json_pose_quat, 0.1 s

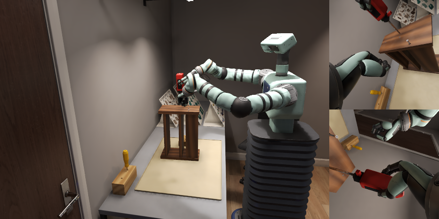R 591 17 522, 83 -20 -52, 29 95 9, 35, tips 1 15 103, 21 60 106, 6 65 106. L 558 198 408, 4 -3 -100, -77 64 -5, 0, tips 29 -54 86, 17 -35 53, 5 -33 53. Base. Camera 370 1484 821, 21 -93 -31, -98 -21 -4
{"right": {"position": [0.591, 0.017, 0.522], "rotation": [0.490, 0.149, 0.858, -0.032], "gripper": 0.035, "thumb": [0.001, 0.015, 0.103], "index": [0.021, 0.060, 0.106], "middle": [0.006, 0.065, 0.106]}, "left": {"position": [0.558, 0.198, 0.408], "rotation": [0.012, -0.425, 0.905, -0.021], "gripper": 0.000, "thumb": [0.029, -0.054, 0.086], "index": [0.017, -0.035, 0.053], "middle": [0.005, -0.033, 0.053]}, "base": [0.000, 0.000, 0.000]}

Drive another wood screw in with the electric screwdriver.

{"right": {"position": [0.589, 0.017, 0.542], "rotation": [0.491, 0.148, 0.858, -0.034], "gripper": 0.020, "thumb": [0.009, 0.039, 0.098], "index": [0.017, 0.042, 0.101], "middle": [0.004, 0.054, 0.103]}, "left": {"position": [0.557, 0.198, 0.408], "index": [0.017, -0.035, 0.054], "middle": [0.005, -0.034, 0.053]}}
